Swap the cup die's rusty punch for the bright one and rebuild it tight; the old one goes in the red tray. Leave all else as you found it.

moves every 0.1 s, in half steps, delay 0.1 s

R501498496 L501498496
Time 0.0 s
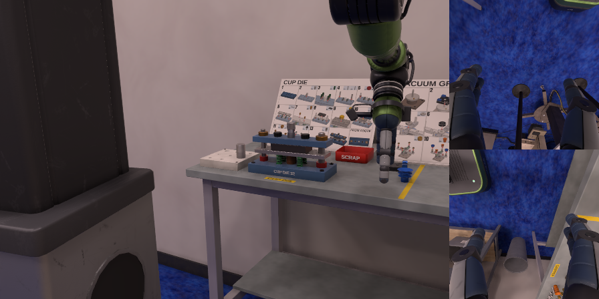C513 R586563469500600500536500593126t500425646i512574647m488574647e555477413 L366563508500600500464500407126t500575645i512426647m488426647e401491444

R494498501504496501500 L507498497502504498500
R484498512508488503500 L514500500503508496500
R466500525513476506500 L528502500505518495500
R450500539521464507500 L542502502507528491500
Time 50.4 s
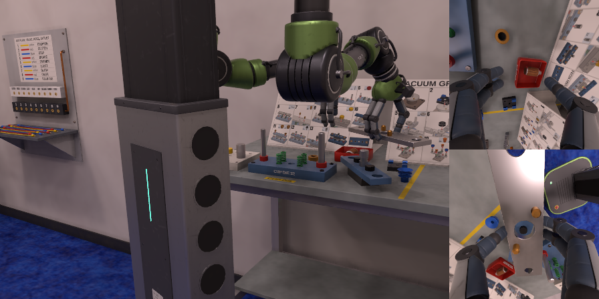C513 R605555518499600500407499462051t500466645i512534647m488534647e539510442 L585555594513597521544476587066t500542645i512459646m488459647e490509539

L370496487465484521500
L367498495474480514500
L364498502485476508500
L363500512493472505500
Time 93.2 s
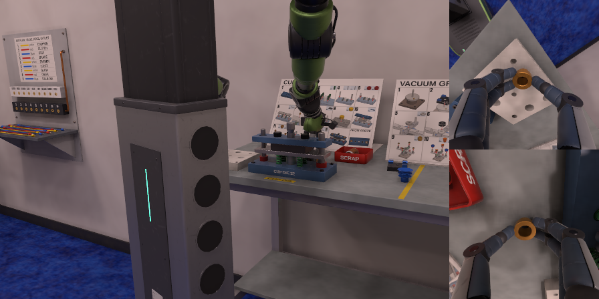C513 R573588595500600500439500421027t500478644i512521646m488522646e552491505 L488581611500600500479500598022t500519644i512479646m488479646e467507512

Rt500513496
hold
hold
R500486498 L500486498
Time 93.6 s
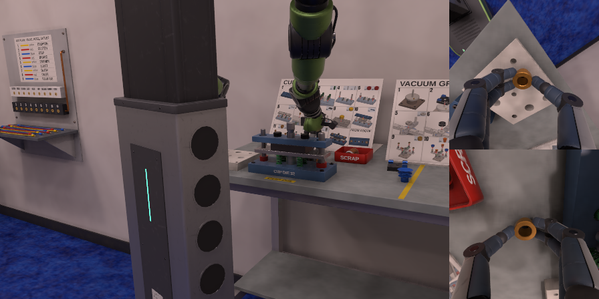C513 R573588595500600500439500421027t500478645i512521646m488522646e552491505 L488581611500600500479500598022t500519644i512480646m488480646e467507512

R500472498 L500470498
R500454498 L500450498
R499440496 L499434496498500500500
R498420498 L501412496
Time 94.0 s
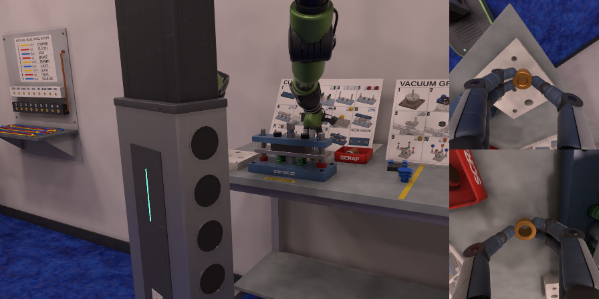C513 R573583595500600500439500421027t500478645i512521646m488522646e551493502 L488575611500600501479499598022t500519644i512480646m488480646e467507512

R499402496 L503394496
R499388494 L514380490
R499380490 L527378482500502500500
R498380475 L549394467500514500500
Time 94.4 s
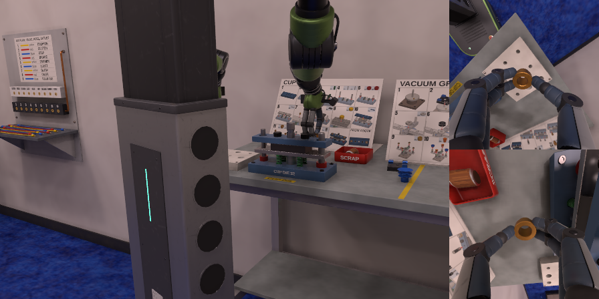C513 R573567595500600501439501421027t500478645i512521646m488522646e551497496 L489557610500600500479500598022t500519644i512480646m488480646e466507511

R498384457 L569418454500526500500
R496404429 L591448443498534500500
R497426407498502502500 L605472434498538500500
R496456388498504500500 L611488429498540500500
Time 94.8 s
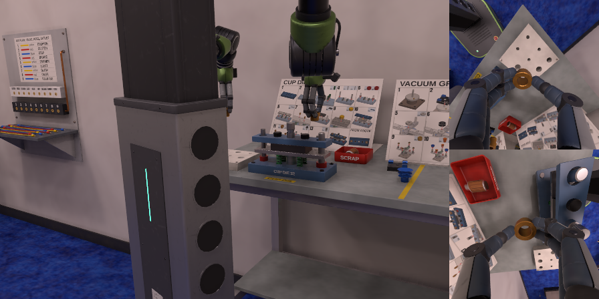C513 R572548587500600501439501421027t500478645i512521646m488522646e550501489 L502544603500600500494500600022t500519644i512480646m488480646e462507512

R497478382 L612496427500538500500
R499494385498504500500 L607502433498536498500
R499502397 L596506439498532498500
R497514421 L573516454498526498500
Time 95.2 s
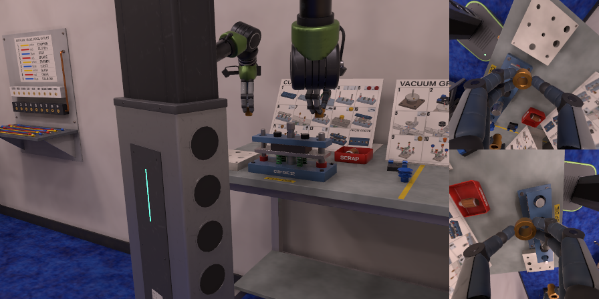C513 R572544568500600501437500422027t500478645i512521646m488522646e548507473 L520543592499600500516500599022t500519644i512480646m488480646e456507517

R498528445 L551528467498518498500
R498536469 L529538480
R498538484 L514538490
R499526494 L503526494
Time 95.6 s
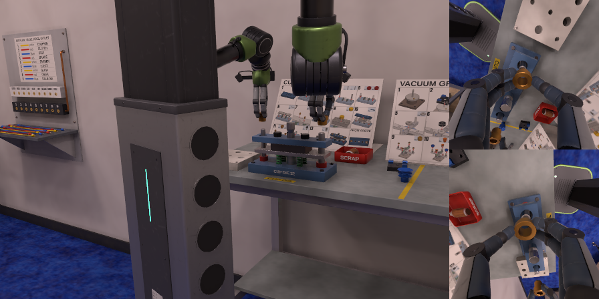C513 R572549559500600500437500422027t500478645i512521646m488522646e546509462 L529548587499600499526501597022t500519644i512480646m488480646e455508521

hold
hold
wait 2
R498500498 L498502498502500500500
R496504497 L498506498
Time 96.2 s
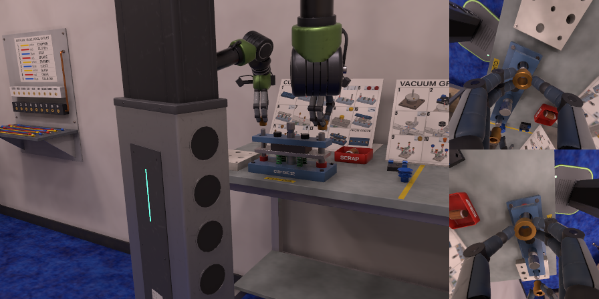C513 R572551558500600500437500422027t500478645i512521646m488522646e546509461 L530551586500600499526501597022t500519644i512480646m488480646e455507521

R496508497502500500500 L496508497
R496510497 L496510497
R498512498 L496512497
R499512496 L498512498
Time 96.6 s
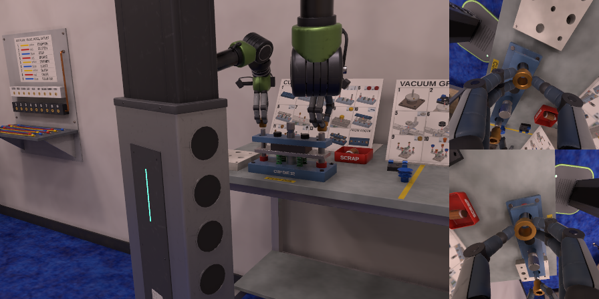C513 R572553558500600500437500422027t500478645i512521646m488522646e546510460 L529552586500600500526500597022t500519644i512480646m488480646e454507521

R498512498 L500512498
R498510498 L500512498
R498510498 L500512498
R498510498 L498512498
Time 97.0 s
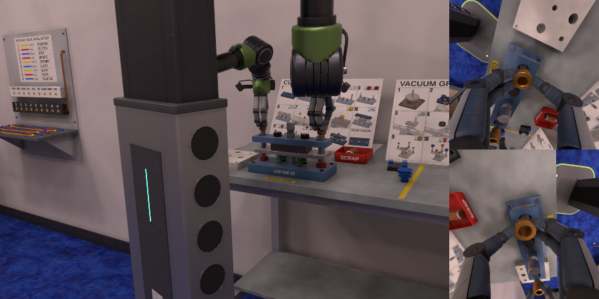C513 R572555558500600500437500422027t500478645i512521646m488522646e546510460 L529555586500600500526500597022t500519644i512480646m488480646e454507521

R498512498 L497512495
R498512498 L497512495
R498512498 L498512498
R498510498 L498512498
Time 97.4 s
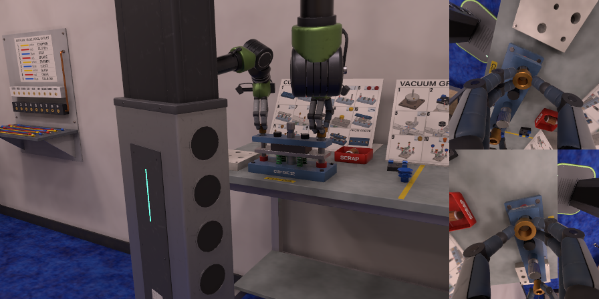C513 R572557558500600500437500422027t500478645i512521646m488522646e546510460 L529557586500600500526500597022t500519644i512480646m488480646e454507520

R498510498 L500512498
R499510496 L500512498
R499512496 L500512498
R498512498 L498510498
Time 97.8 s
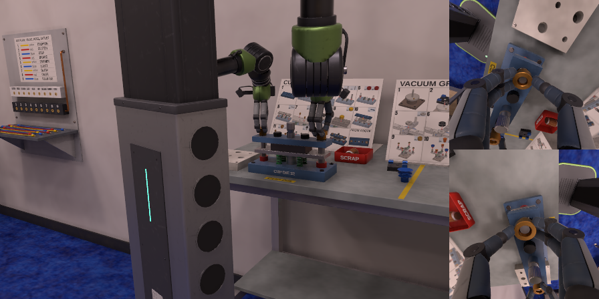C513 R571559558500600500437500422027t500478645i512521646m488522646e546510459 L529560586500600500526500597022t500519644i512480646m488480646e454507520

R498512498 L498510498
R500512498 L498512498
R500510498 L498510498502500500500
hold
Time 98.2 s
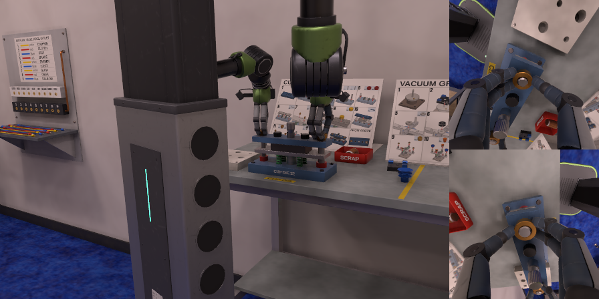C513 R571562558500600500437500422027t500478645i512521646m488522646e546510459 L529562586500600500526500597022t500519644i512480646m488480646e454507520

hold
L498502498
R500500498
hold
Rt500512496
Rt500504501i500498501m500496500
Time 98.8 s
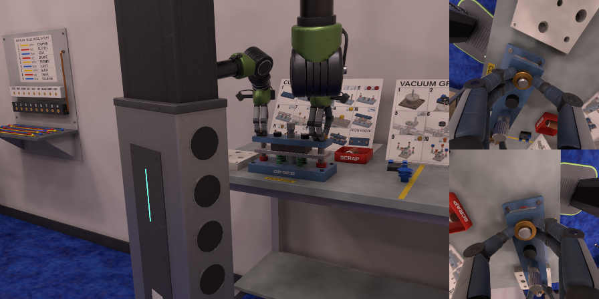C513 R571562558500600500437500422027t500478645i512521646m488522646e546510459 L529562586500600501526499597022t500519644i512480646m488480646e453507520

Rt500487505i500515505m500512504
Rt500465505i500536505m500533506
Rt500456501i500542502m500541502 L498502498500500500500
Rt500464497i500535499
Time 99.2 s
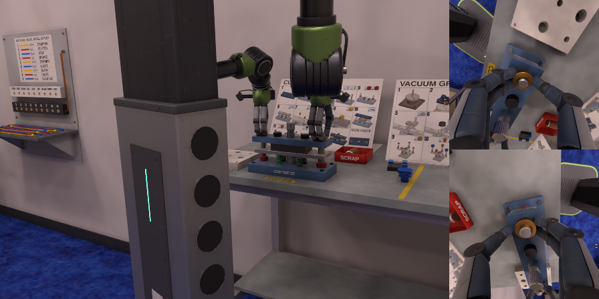C513 R572561559500600501437501422050t500464650i512531650m488531650e546510460 L529562586500600501526499597022t500519644i512480646m488480646e453507520

Rt500481496i500523495m500525494
Rt500489497i500514496
Rt500494498
L498498498
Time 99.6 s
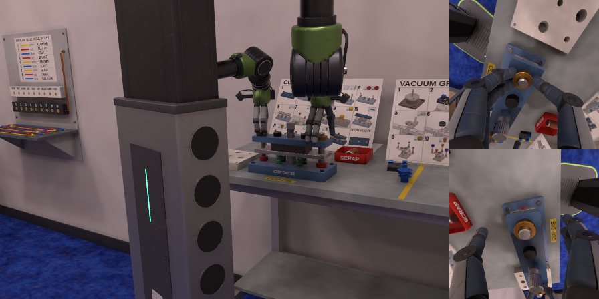C513 R572563558500600500437500422125t500428647i512570648m488570648e546510459 L529562586500600501526500597022t500519644i512480646m488480646e453507520

hold
hold
hold
R498494498t500502500i500498500m500498500 Lt500490497i500509498m500510497
R496488499t500511500i500490500m500489500 Lt500496499i500504499m500504499
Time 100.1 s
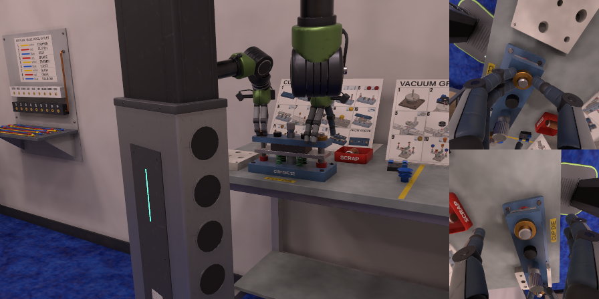C513 R572563558500600500437500422126t500425646i512573647m488574647e546510459 L529562586500600500526500597022t500519644i512480646m488480646e453507520

R494488501500496500500t500511500i500489500m500488500 Lt500501500i500499500m500499500
R489490504500492500500t500511499i500490499m500489499 Lt500502500i500498500m500498500
R482494510500484500500t500510499i500490499m500489499 Lt500503500i500497500m500497500
R474496514500476500500t500511500i500490500m500489500 L500498498t500503500i500496500m500496500
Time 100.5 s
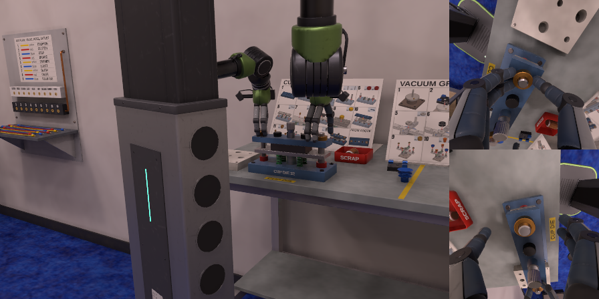C513 R571561559500600500439500421108t500437646i512562647m488561647e546510459 L529562586500600501526500597026t500522645i512479646m488479646e453507520

R469496518500470500500t500511500i500489500m500495500 L500486498t500512500i500489500m500488500
R465498521500466500500t500505500i500497500m500496500 L498474500t500519500i500482500m500482500
R465498521500466500500t500502500i500498500m500497500 L493462503
R465498519500468500500t500503500i500498500 L483458508500496500500t500509500i500491500m500491500
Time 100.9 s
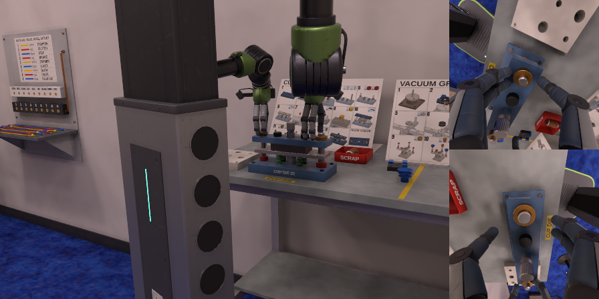C513 R566560562500600500452500412085t500449646i512550647m488552646e546509461 L529560586500600501526499597047t500533645i512468646m488468646e453507520

R471498516500474500500t500510500i500493500m500493500 L467460517500490500500
R478498513500480500500t500506499m500493499 L447466531500484500500
Rt500511488i500488490m500488490 L425472544500478500500
Rt500511484i500488487m500487485 L410474551500474500500
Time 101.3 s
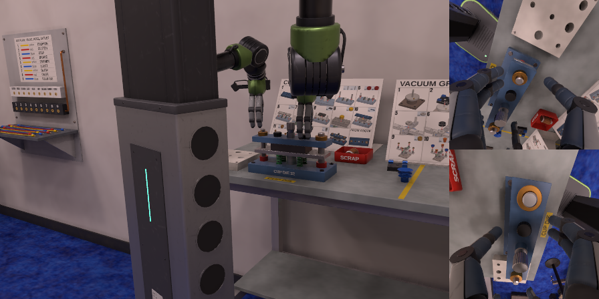C513 R561560565500600500468500405073t500456645i512546647m488546646e546509463 L524554589500600500521500598065t500542645i512460646m488459646e454507518

Rt500511487i500489486m500489487 L401474556500472500500
R498500498t500501500i500500499m500499500 L399476558500472500500
R498506498t500505498i500497498m500497499 L398476560502472502500
R498514498t500499500i500501500m500501500 L401476558502472502500
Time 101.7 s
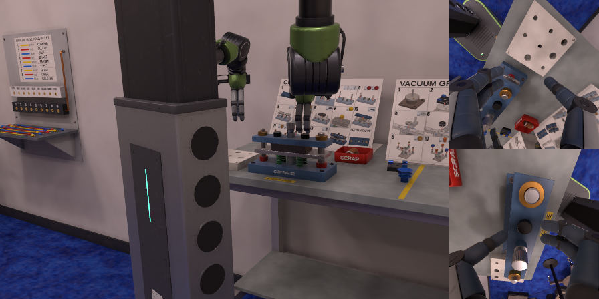C513 R560560566500600500470500405048t500467632i512533634m488532633e546509463 L508550599501600500506500600065t500542645i512460646m488459646e458506511

R498520498t500504497i500497498m500497497 L411476554502474502500
R498522498t500506497i500495498m500495498 L422478547500478502500
R498522498t500509496i500493498m500493498 L440482536500482502500
R499520496t500499499i500499497m500500498 L456488524500488502500
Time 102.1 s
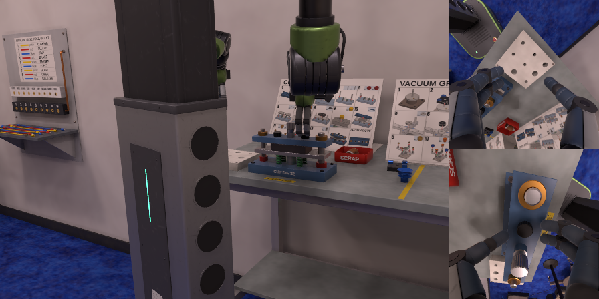C513 R560563566500600500469500405043t500471630i512531633m488530632e546509463 L492546609501600500490500599065t500542645i512460646m488459646e466507511

R500514498 L474492512
hold
L496496499502498500500
Ri500501500
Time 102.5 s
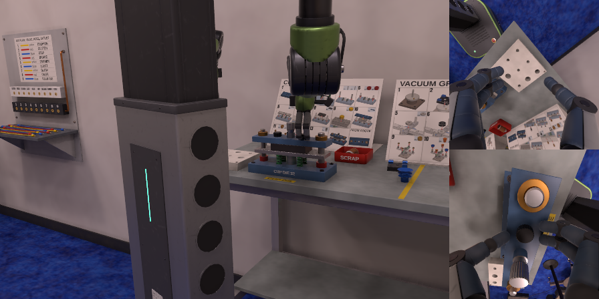C513 R560566566500600500469500405042t500471629i512529630m488529630e546509463 L486544612500600499485501599065t500542645i512460646m488459646e468508513

Rt500498500
Rt500498501
Rt500508500i500492500m500492500
R498498498t500512500i500488500m500488500
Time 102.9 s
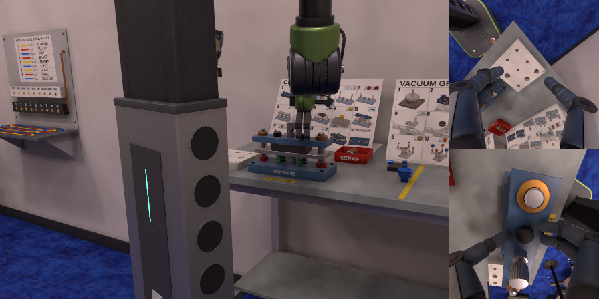C513 R560566566500600500469500405044t500469629i512530630m488530630e546509463 L487544612500600500484500599065t500542645i512460646m488459646e468508513

Rt500509500i500488500m500488500
Rt500498499i500488500m500488500
R497500492500498500500t500503498i500501500m500500499
R497500493t500508496i500501499m500500498
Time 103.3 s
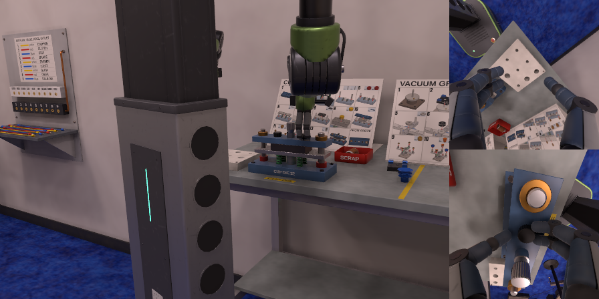C513 R560566566500600500469500405029t500471631i512517631m488518631e546509463 L487544612500600500484500599065t500542645i512460646m488459646e468508513

Rt500514494i500500498m500499498
Rt500516493i500495497m500494497
Rt500514493
Ri500494497
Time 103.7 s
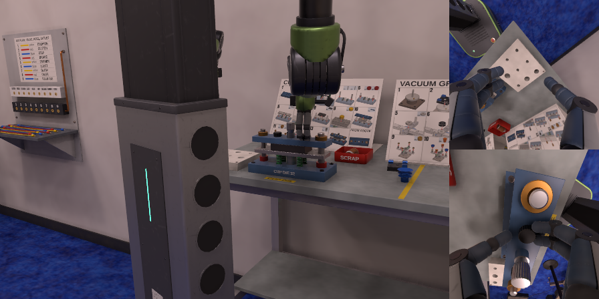C513 R560566566500600500470500405029t500474630i512519630m488520630e546509463 L487544612500600500484500599065t500542645i512460646m488459646e468508513

hold
hold
Rt500514494
hold
hold
hold
hold
hold
Rm500492497
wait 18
Ri500495498
hold
hold
hold
hold
hold
hold
hold
Rm500492496
hold
hold
hold
hold
R497500493500512500500
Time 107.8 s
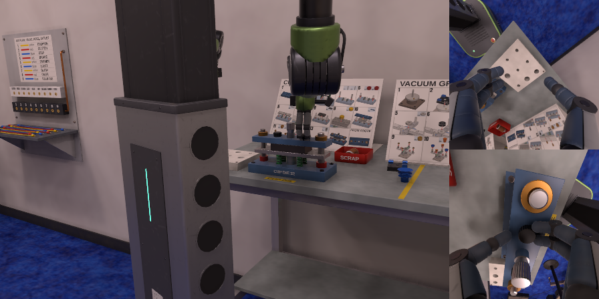C513 R560566566500600500470500405030t500473630i512519630m488520630e546509463 L487544612500600500484500599065t500542645i512460646m488459646e468508513

R497500493500536500500
R497500493500560500500
R497500495500574500500i500495497m500493497
R498498498500576500500t500508497i500494498m500494499
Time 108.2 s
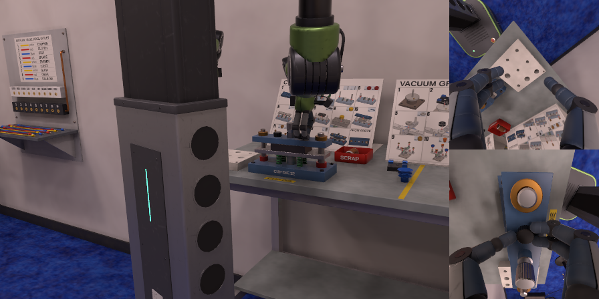C513 R560567565500600500449500414018t500482627i512516629m488517628e545509464 L487544612500600500484500599065t500542645i512460646m488459646e468508513

R500498500500570500500m500494499
R500498500500562498500t500506498i500495499m500493499
R500498500500552498500m500492498
R500498500500544498500i500494498
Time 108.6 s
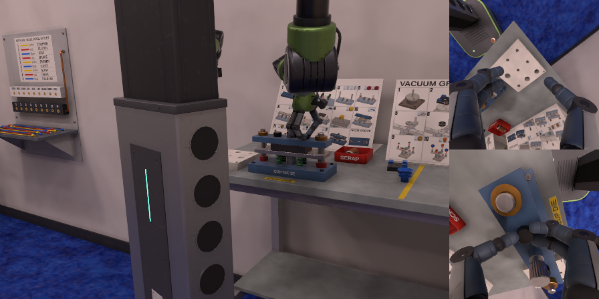C513 R560566565500600500419500441015t500484627i512515629m488517629e545508468 L487544612500600500484500599065t500542645i512460646m488459646e468508513

R500500502500540498500m500492497
R500500502500536500500
R500500502500532500500t500507496
R500500502502530500500t500507497
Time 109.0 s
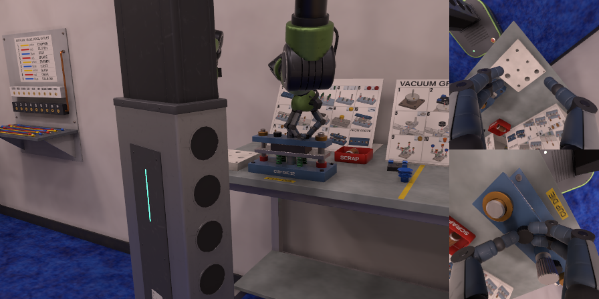C513 R560566565500600500408500462013t500485626i512514629m488517630e544507472 L486544612500600500484500599065t500542645i512460646m488459646e468508513

R500500500500530498500i500495498m500492497
R500500500500524498500m500491497
hold
R500500502500506500500
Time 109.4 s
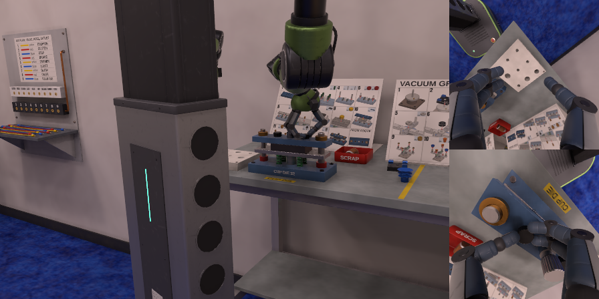C513 R560566565500600500403500477013t500485626i512513629m488517630e544507475 L487544612500600500484500599065t500542645i512460646m488459646e468508513

Rm500490496
R498502502500502500500
hold
hold
R500500500500500500500
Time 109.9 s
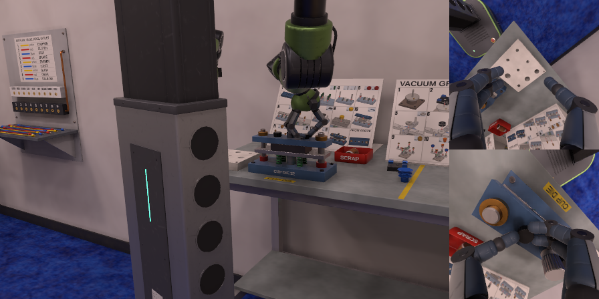C513 R560566565500600500402500478015t500484627i512514630m488518631e544507475 L487544612500600500484500599065t500542645i512460646m488459646e468508513

hold
R498500500
hold
R500500498
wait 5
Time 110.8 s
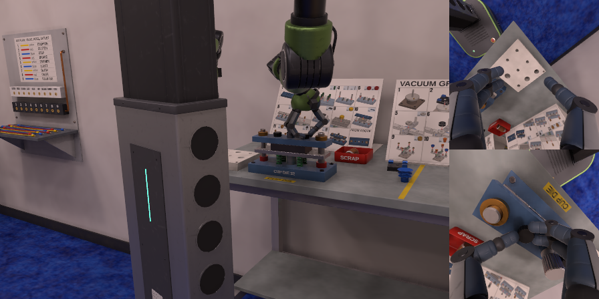C513 R561566565500600500402500478017t500484627i512515631m488519632e544507475 L486544612500600500484500599065t500542645i512460646m488459646e468508513

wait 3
Rt500504499i500496498m500493497
Rt500501500i500499500m500499500
Rt500499500i500501500m500501500
R498500498t500497500i500503500m500503500
Rt500496500i500504500m500504500
Rt500492501i500510500m500507500
Rt500488501i500515499m500509499
Ri500511500
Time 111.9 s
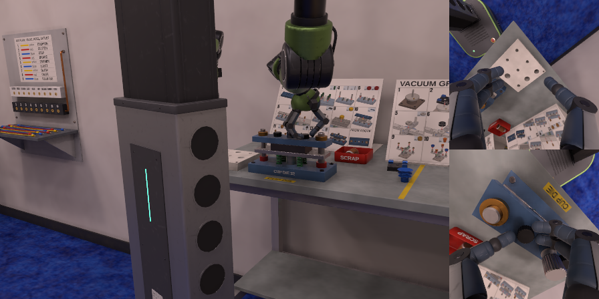C513 R560566565500600500402500478029t500477628i512522631m488525632e544507475 L487544612500600500484500599065t500542645i512460646m488459646e468508513

Rt500495501i500505500m500504499
Rt500498501i500501500
R500500500
R497504504
R495504505500494500500
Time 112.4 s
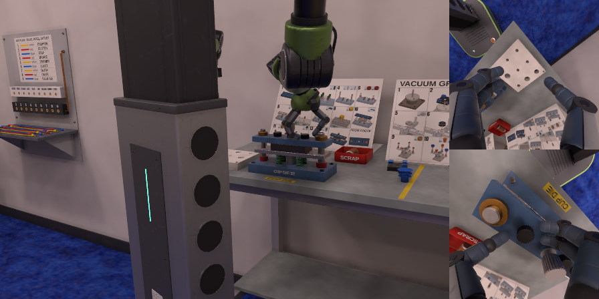C513 R560566565500600500402500478044t500469629i512530631m488530631e544507475 L486544612500600500484500599065t500542645i512460646m488459646e468508513

R495504503500478500500
R498502500500464502500
R498500498500456502500
R501500496500454500500
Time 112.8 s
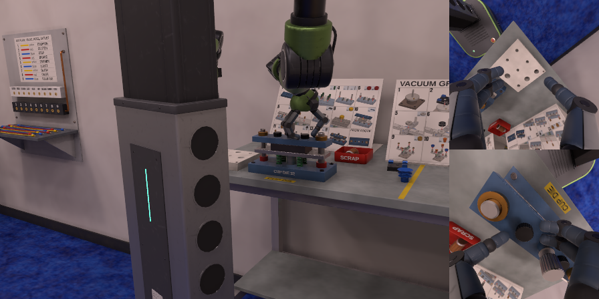C513 R560566566500600500405500468043t500470629i512530631m488530631e544507474 L486544612500600500484500599065t500542645i512460646m488459646e468508513

R500500498502454500500t500499501
R500500498502460500500
hold
hold
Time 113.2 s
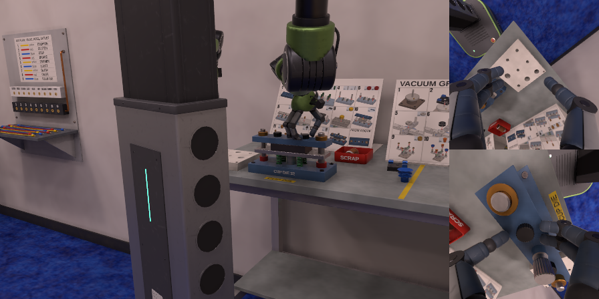C513 R560566566500600500417500444044t500469629i512530631m488530631e544508470 L487544612500600500484500599065t500542645i512460646m488459646e468508513

hold
Rt500508500i500492500m500492500
Rt500512500i500488500m500488500
Rt500510500i500488500m500488500
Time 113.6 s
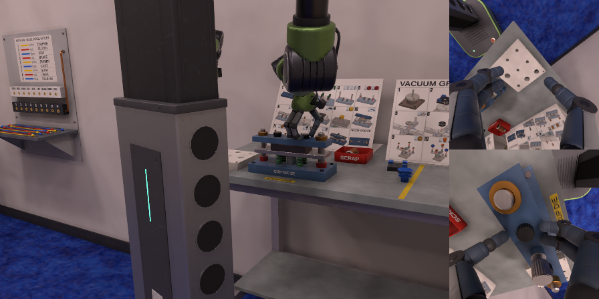C513 R560566566500600500420500441041t500470630i512528631m488529631e544508469 L487544612500600500484500599065t500542645i512460646m488459646e468508513

Rt500498499i500488500m500488500
Rt500503498i500499499m500501500
Rt500508496i500498498m500502499
R501500496500500500500t500514494i500497497m500501498
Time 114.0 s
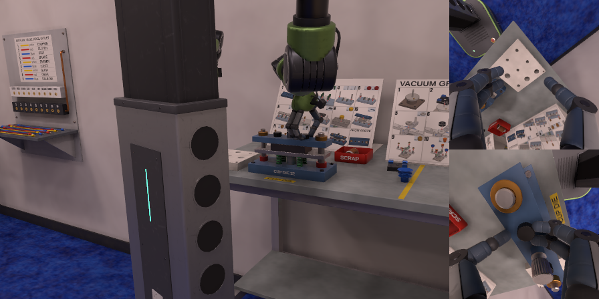C513 R560566566500600500420500441029t500471631i512519632m488516631e544508469 L486544612500600500484500599065t500542645i512460646m488459646e468508513

Rt500516493i500493496m500495497
Rt500513494
Rt500507497i500492497m500494498
Ri500492497m500494498
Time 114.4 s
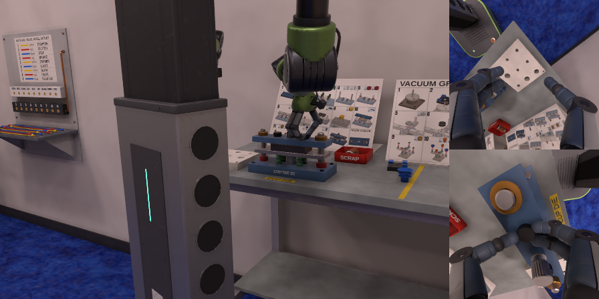C513 R560567566500600500420500441017t500483626i512519630m488517629e544508469 L487544612500600500484500599065t500542645i512460646m488459646e468508513

Rt500506498
R500498498500506500500m500494498
R500498498500518500500
R500498498500530500500i500492496
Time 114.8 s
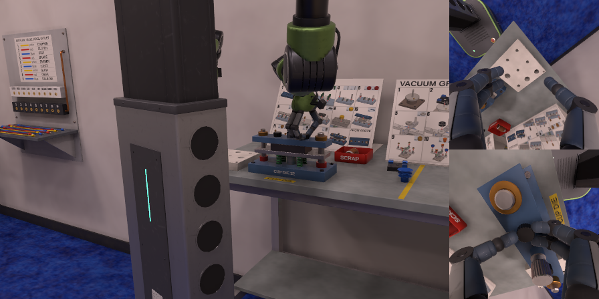C513 R560567566500600500419500441017t500483627i512518631m488517629e544508469 L486544612500600500484500599065t500542645i512460646m488459646e468508513

R498500498500536500500
R498500498500536500500
R500498498500536498500t500506498i500492496m500494498
R498498498500534500500t500506498i500493497m500494498
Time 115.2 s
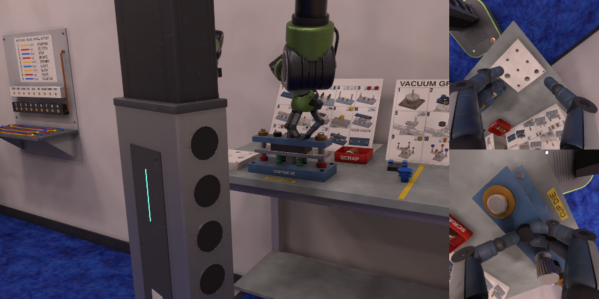C513 R560567566499600500410499457013t500486626i512515630m488515629e544507472 L487544612500600500484500599065t500542645i512460646m488459646e468508513

R498496498500532500500m500494498
R498498498500526500500i500493497
Rt500507497
R498498498500508500500m500494498
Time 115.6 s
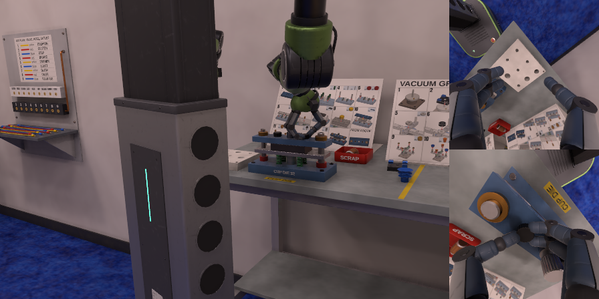C513 R560567566500600500403500475011t500486627i512514630m488514629e544507475 L487544612500600500484500599065t500542645i512460646m488459646e468508513

hold
hold
R500498498500500500500i500492496m500495498
hold
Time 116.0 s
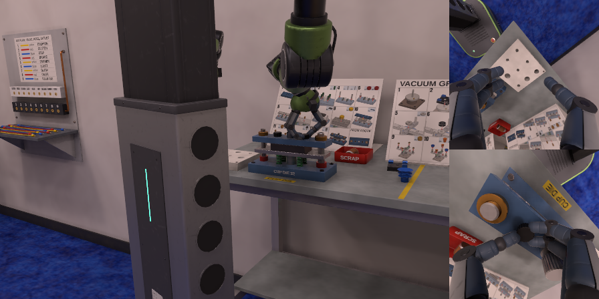C513 R560567566499600500402500478010t500486627i512515631m488512629e544506476 L487544612500600500484500599065t500542645i512460646m488459646e468508513

Rt500507497
Rm500497499
Ri500491496m500497499
Rt500505498i500493497m500498499
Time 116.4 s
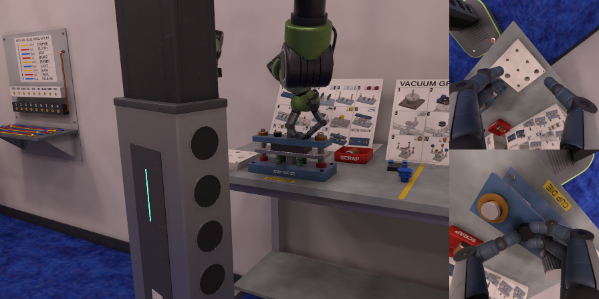C513 R560566566499600500403500477008t500487627i512515631m488509628e544506476 L487544612500600500484500599065t500542645i512460646m488459646e468508513

Rt500501499i500498499m500501500
Rt500498500i500502499m500504500
Rt500496500i500503499m500506500
Rt500496500i500504500m500507501
